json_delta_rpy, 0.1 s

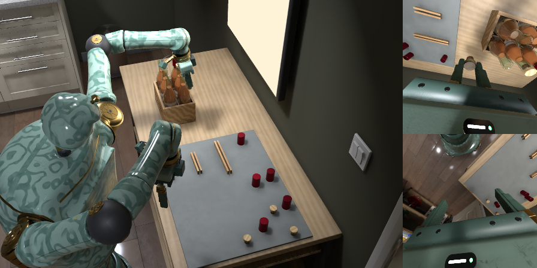R 346 45 1180, 0 0 -100, 0 100 0, 110. L 241 648 1102, 15 8 -99, -50 87 -1, 26. Base. Camera 632 -703 2161, -18 70 -69, 97 23 -1

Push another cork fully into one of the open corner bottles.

{"left": {"position": {"x": -10.9, "y": 17.6, "z": 6.9}, "grip": 0.00}}
